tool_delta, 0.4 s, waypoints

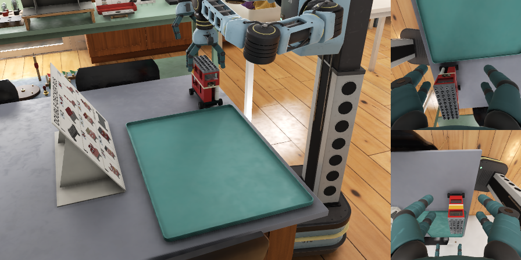R -44 540 1661, 10 94 -33, 96 0 30, 79, tips 19 -48 131, 19 48 131, -19 48 131, -19 -48 131. L 19 539 1320, -1 100 1, -98 0 -19, 100, tips 19 58 131, 19 -58 131, -19 -58 131, -19 58 131. Base. Camera 1510, -2 52 85, 100 3 0

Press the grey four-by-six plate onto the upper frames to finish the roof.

R500500500500500500501t500500500i500500500m500500500r500500500 L574512511500501507499t500500500i500500500m500500499r500500500 B500500500
